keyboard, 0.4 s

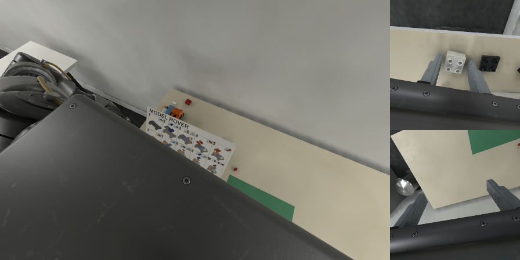R 568 280 -57, 0 100 0, -85 0 53, 110. L -337 811 349, 0 100 0, 59 0 81, 45. Base. Head 32 62. Camera 830, 0 88 47, 100 0 0

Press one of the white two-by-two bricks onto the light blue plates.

L> x29
